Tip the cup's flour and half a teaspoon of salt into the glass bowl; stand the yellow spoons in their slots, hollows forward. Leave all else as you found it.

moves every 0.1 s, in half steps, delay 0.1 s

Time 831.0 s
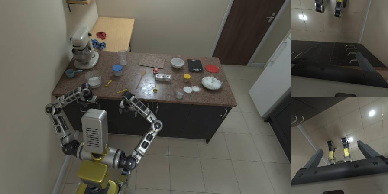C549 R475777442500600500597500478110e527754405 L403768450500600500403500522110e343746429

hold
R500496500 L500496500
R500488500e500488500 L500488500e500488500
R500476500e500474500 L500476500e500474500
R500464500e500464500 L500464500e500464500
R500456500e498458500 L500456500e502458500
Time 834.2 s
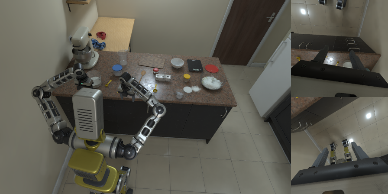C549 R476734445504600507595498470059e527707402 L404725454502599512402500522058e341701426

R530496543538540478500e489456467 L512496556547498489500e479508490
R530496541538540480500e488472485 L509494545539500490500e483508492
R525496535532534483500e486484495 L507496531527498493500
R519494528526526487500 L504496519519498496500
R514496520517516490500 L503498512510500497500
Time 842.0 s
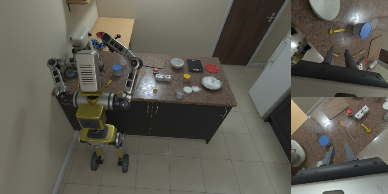C549 R451708552532584544581500442033e489685488 L411759542524590538562456565033e327713515

L539536488512564517500e524512517
R500500500 L538536486512564517500e522516516
L536536486514564516500e524520517
L538536486514564516500e524518517
L537536488514564516500e526518517
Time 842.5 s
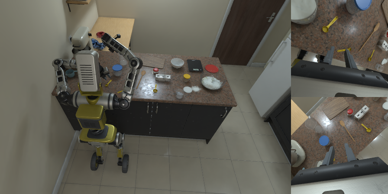C549 R451708552532584544581500442033e489685488 L422769539530590532593465512033e334717520

L539536488517564514500e527518515
L538536486517564512500
L536536486517562512500
L536536486519562512500
L536536486519562510500
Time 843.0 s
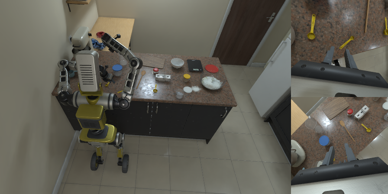C549 R451707552532584544581500442033e489685488 L432779535535590526586480453033e341723524

L534532485519558510500
L527528489515550508500e523508506
L523522492514540505500
L517514494510526503500
L509510495506516503500
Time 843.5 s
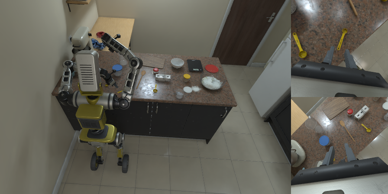C549 R451707552532584544581500442033e489685488 L440787532540589522554497416033e348726526

L504506498502510500500
L504504498502506500500
hold
hold
hold
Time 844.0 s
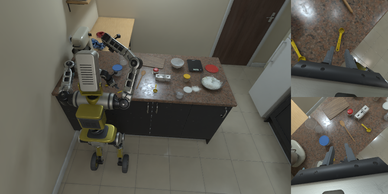C549 R451707552532584544581500442033e489685488 L442789531541589521546500411033e349727527

hold
L506524505500502500500
L513548509
L519558512
L517552510
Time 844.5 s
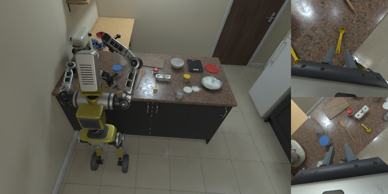C549 R451707552532584544581500442033e489685488 L444795533541589521545500411033e351731527

L511542507
L508534505
L508530505
L506528503
L504516502
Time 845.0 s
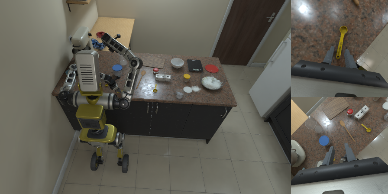C549 R451707552532584544581500442033e489685488 L447806534541589521545500411033e355737529

L502504500498500500467
L500500500
L500500500500500500500
hold
L500496500
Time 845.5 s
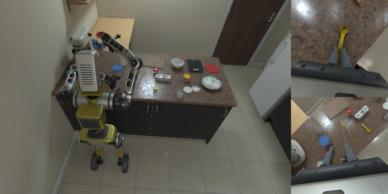C549 R451707552532584544581500442033e489685488 L447807535541589520545500411013e355739529

L500470500
L500440500
L492414501500496500500
L480400502500490500500e477438488
L457398506500478500500e462434482
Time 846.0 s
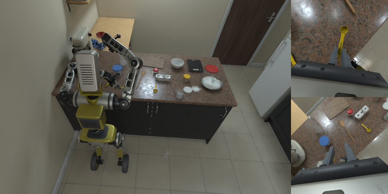C549 R451707552531584544581500442033e489685488 L447796535541589521546500411013e353733528

L435402509500468500500e446438476
L423406510500462500500e439440470
L419410510498460502500
L423416506498462502500
L429426505500466502500
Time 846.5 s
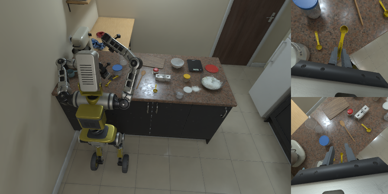C549 R451707552531584544581500442033e489685488 L428767537532589532572500430013e339716521

L441440502500472500500
L454456499500480500500
L474476499500488502500
L492492501
hold
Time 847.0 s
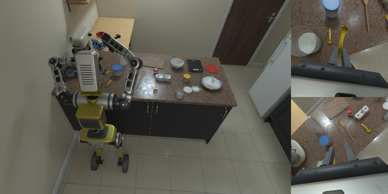C549 R451707552532584544581500442033e489685488 L415755537525589538584500445013e330710514

hold
hold
B500500504
B500500512
B500500521
B500500530
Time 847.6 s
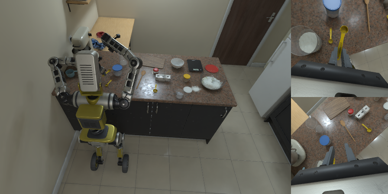C549 R450707553531584544582500443033e488685489 L414755537524589538584500446013e329710513

R498500500 L498500500 B500500538
B500500545
B500500552
R498500500 B500500558
B500500564
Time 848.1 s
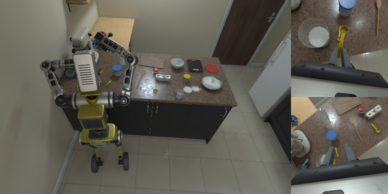C549 R432707557524584549590500456033e479685500 L399755536518589542592500460013e319710500

L498500500 B500500570
B500500575
B500500578
B500500580
B500500582
